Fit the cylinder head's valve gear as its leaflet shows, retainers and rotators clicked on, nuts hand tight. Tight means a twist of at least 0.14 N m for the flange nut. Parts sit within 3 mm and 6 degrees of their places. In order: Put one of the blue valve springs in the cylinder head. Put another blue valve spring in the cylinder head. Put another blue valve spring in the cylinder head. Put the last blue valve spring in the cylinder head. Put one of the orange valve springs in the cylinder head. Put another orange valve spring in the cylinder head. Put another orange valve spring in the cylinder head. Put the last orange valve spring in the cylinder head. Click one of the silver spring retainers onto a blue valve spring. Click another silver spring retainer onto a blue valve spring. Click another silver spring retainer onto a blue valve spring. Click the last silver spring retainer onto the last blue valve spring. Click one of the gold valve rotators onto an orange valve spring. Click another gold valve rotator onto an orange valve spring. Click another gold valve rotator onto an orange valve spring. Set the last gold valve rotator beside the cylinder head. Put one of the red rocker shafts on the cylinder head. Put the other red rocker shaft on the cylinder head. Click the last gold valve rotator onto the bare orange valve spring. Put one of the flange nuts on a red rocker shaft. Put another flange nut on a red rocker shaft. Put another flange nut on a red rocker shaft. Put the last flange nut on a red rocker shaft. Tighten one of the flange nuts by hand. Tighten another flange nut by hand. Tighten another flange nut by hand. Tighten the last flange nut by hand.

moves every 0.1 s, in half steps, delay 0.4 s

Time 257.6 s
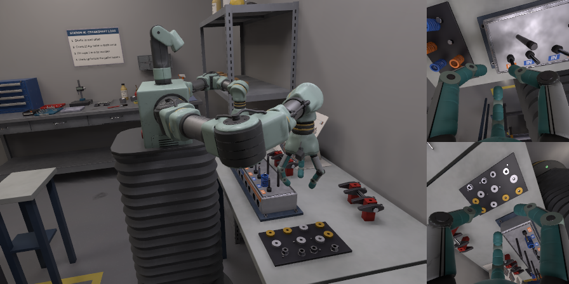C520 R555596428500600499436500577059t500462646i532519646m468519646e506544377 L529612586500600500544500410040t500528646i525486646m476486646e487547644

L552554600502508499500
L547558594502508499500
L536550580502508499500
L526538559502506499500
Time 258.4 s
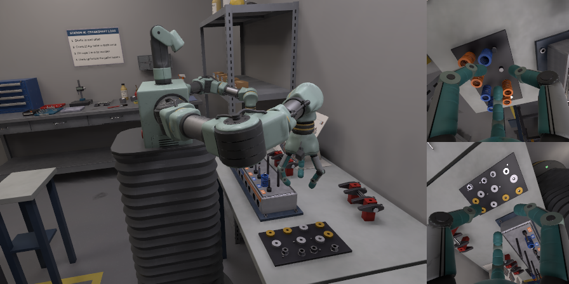C520 R555596428500600499436501577059t500462646i532519646m468519646e506544377 L547629622500600500534500406040t500528646i525486646m476486646e482553646

hold
hold
L499498498
hold
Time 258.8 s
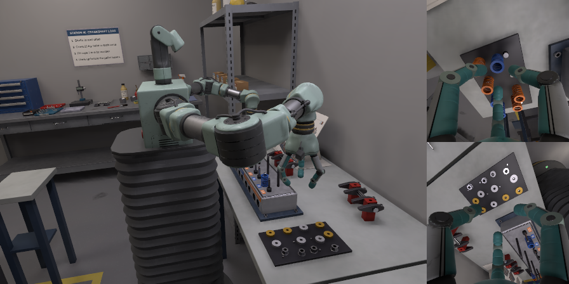C520 R555596428500600499436501577059t500462646i532519646m468519646e506544377 L548631626500600501533501406040t500528646i525486646m476486646e483554646

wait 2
L500518500t500501500m501500500
L500538500t500497499i495503498m505503498
L498556501t500499500i499501500m501500500
L498558501t500497500i496503499m505503499
L498540501t500500501i500500501m501500501
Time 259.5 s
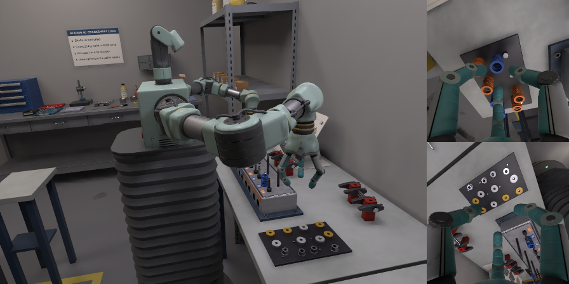C520 R555596428500600499436501577059t500462646i532519646m468519646e506544377 L548632625500600501533501406041t500528646i525486646m476486646e483554646

L499520498t500492501i496502501m503502501
Lt500497501i498501501m503501501
L497498500t500495500i497502500m504502500
Lt500497500i496502500
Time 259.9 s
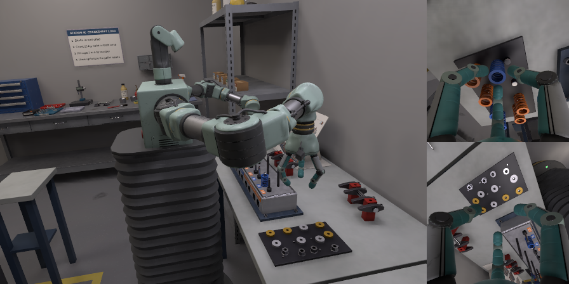C520 R555596428500600499436501577059t500462646i532519646m468519646e506544377 L549642626500600501533501406033t500526646i522488645m480488646e485559645

Lt500494497i493504497m508505496
Lt500488494i484509492m516509491
L497494500t500485493i481511490m519511489
L497476500i482510490
